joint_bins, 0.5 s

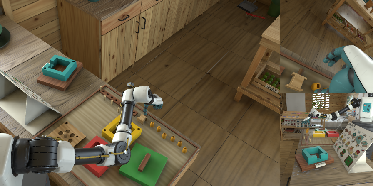R joints 22 48 74 21 -74 40, 469 -640 125, -3 0 -100, 63 -78 -2, 63, tips 15 8 125, 24 86 126, 6 86 126, -10 40 66, -21 39 60. Torso joints 459. Base. Camera -503 -365 1288, 68 -14 -72, -11 -99 10

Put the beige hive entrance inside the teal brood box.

123 115 119 126 152 113 187 128 128 128 128 128 128 128 128 128 128 128 128 128 128 128 128 128 128 128
